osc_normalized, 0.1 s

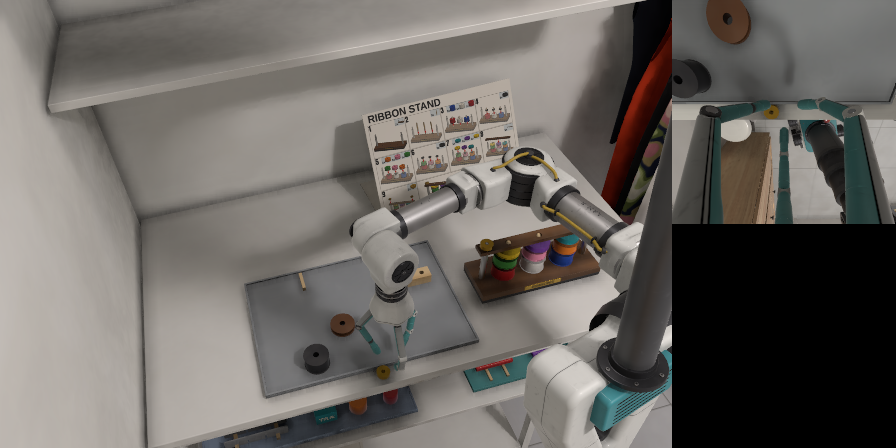R 394 142 55, -1 0 -100, -70 -71 1, 48, tips 0 -30 200, 26 15 200, -26 15 200. Base. Camera -201 530 1133, 65 -31 -70, -49 -87 -7

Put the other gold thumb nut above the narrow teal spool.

[-0.006, 0.021, -0.014, 0.000, 0.000, 0.004, 0.45, 0.000, 0.000, 0.000, 0.000, 0.000, 0.000, 0.000, 0.000, 0.000, 0.000, 0.000, 0.000]
